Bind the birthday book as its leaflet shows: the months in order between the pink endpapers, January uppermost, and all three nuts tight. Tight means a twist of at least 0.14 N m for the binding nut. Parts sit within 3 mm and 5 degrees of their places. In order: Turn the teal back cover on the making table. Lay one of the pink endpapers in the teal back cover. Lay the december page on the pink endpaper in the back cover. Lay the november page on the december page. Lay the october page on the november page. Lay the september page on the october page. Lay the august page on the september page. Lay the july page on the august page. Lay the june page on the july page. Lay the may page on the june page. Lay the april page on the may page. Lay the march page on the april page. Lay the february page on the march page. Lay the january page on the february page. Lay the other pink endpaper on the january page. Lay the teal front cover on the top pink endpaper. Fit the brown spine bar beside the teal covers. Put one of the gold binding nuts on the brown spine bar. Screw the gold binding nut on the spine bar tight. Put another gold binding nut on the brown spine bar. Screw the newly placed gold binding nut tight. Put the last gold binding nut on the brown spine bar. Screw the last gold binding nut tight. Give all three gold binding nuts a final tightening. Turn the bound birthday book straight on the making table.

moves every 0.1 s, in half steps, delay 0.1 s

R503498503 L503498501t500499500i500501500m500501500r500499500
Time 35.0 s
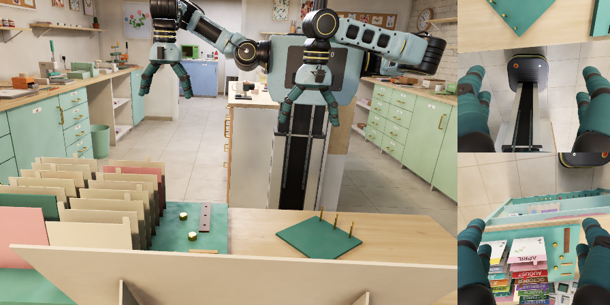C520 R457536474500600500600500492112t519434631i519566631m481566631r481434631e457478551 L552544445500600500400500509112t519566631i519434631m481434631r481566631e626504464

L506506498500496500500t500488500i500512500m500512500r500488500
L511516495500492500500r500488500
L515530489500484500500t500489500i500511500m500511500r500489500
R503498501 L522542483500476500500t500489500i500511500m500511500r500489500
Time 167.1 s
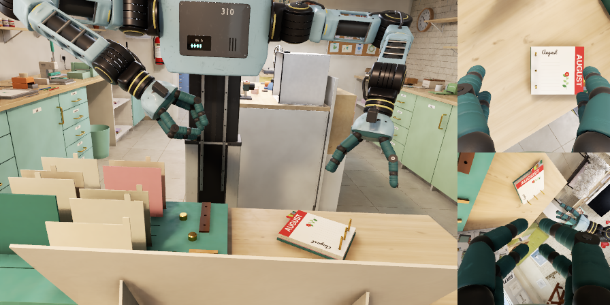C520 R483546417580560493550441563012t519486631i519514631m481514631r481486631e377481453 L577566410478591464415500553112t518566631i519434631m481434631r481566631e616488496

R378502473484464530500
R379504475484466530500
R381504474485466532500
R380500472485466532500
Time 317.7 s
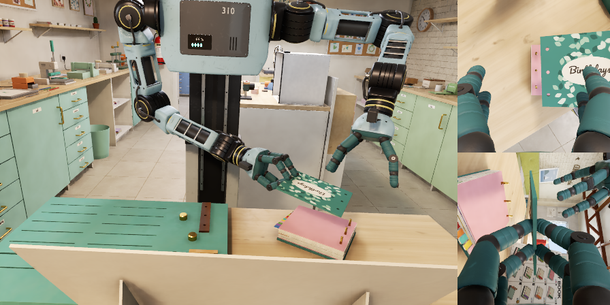C520 R544580429575510435510401496000t518495629i519508630m481508630r481495630e438553505 L577566410478591464415500553112t518566631i519434631m481434631r481566631e616487495

R514534491
R503526497
R498516501
hold
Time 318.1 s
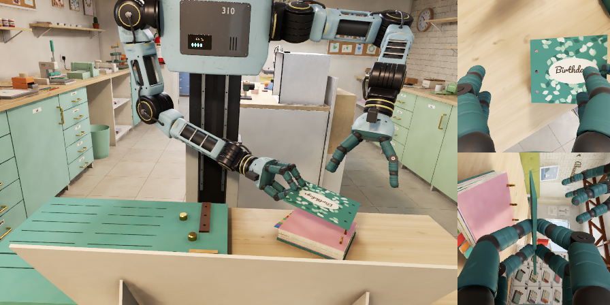C520 R547585427575511434509401495000t518495629i519508630m481508630r481495630e442553498 L577566410478591464415500553112t518566631i519434631m481434631r481566631e616487495

hold
hold
R499498503
hold
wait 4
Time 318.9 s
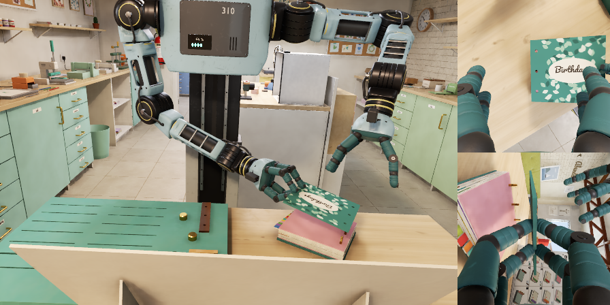C520 R547586427575511435510401495000t518495629i519508630m481508630r481495630e442553497 L577566410478591464415500553112t518566631i519434631m481434631r481566631e616487495

R497504503
R497512503500502500500
R499516503503502501500t500517491r500530479
R499516503
R500514500503502501500
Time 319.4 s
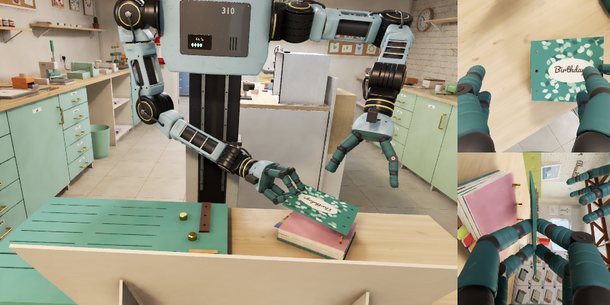C520 R547588427574512434510401494000t518494629i519508630m481508630r481495630e442553497 L577566410478591464415500553112t518566631i519434631m481434631r481566631e616487495

R498514501
R498512501
R498510501
hold
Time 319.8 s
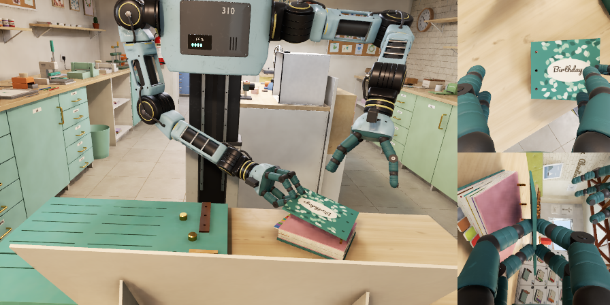C520 R547590427574513434511401493000t518494629i519508630m481508630r481495630e443553496 L577566410478591464415500553112t518566631i519434631m481434631r481566631e616487495

hold
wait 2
R497500503
R497502503
R497506503
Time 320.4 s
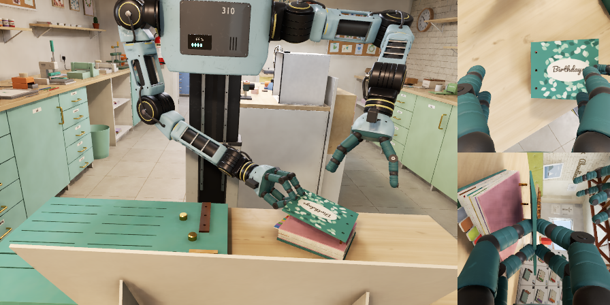C520 R547591427574513434511401493000t518494629i519508630m481508630r481495630e444552495 L577566410478591464415500553112t518566631i519434631m481434631r481566631e616487495

R497506503
R499508503
R499508503
R499508503
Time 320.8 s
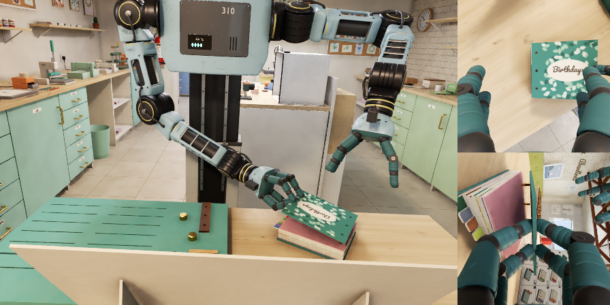C520 R547592427574513434511401493000t518494629i519508630m481508630r481495630e443552494 L577566410478591464415500553112t518566631i519434631m481434631r481566631e616487495

R497508503
R497506503
R499504503
R499502503
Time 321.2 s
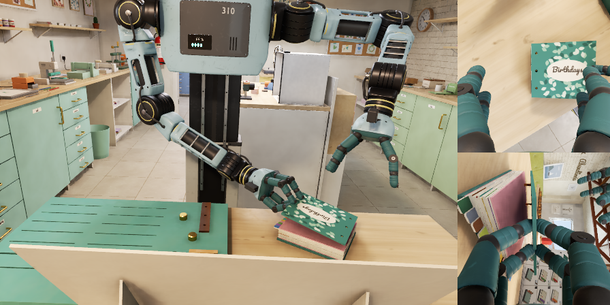C520 R547594427574513434511401493000t518494629i519507630m481508630r481495630e444552493 L577566410478591464415500553112t518566631i519434631m481434631r481566631e616487495

hold
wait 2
Rt500509496i500483491m500482490r500516491
Rt500501500i500501500m500500501r500499500
Rt500498500i500502500m500502500r500498500
